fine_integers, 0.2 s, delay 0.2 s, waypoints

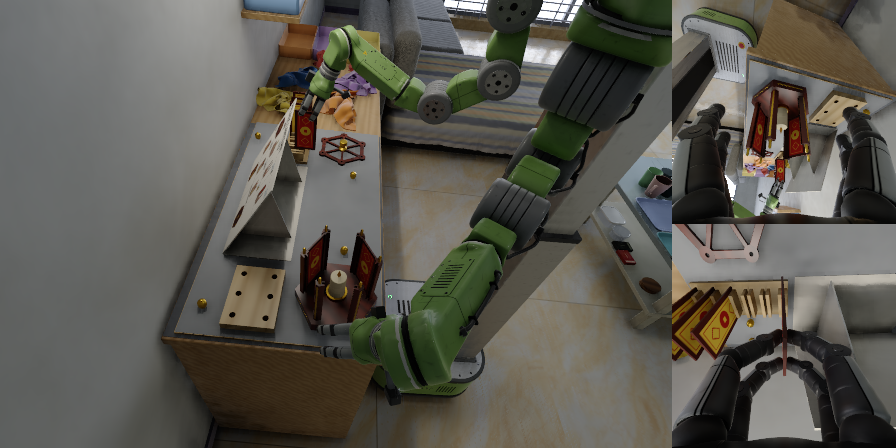R 550 -319 1010, 40 -1 -92, 3 100 0, 0, tips 19 -6 145, 18 7 145, -18 7 146, -18 -6 145. L 383 435 1028, 11 -48 -87, 97 23 0, 126, tips 18 74 147, 18 -74 147, -18 -74 147, -18 74 147. Base. Camera 475 736 1645, -4 -68 -74, -100 -3 8
55017,-31933,101004,450,27317,-100,0,1881,-554,14550,1842,738,14534,-1842,670,14589,-1842,-626,14529,38313,43542,102840,16730,21195,-4492,12610,1842,7412,14688,1842,-7426,14679,-1842,-7427,14692,-1842,7413,14672,0,0,0

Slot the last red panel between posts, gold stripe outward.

48963,-28970,104554,316,27415,-64,0,1868,2453,12403,1842,-3355,11262,-1842,-3591,11124,-1842,3386,11330,38296,43550,102855,16732,21199,-4483,12610,1842,7403,14693,1842,-7417,14686,-1842,-7417,14699,-1842,7367,14693,20,78,1
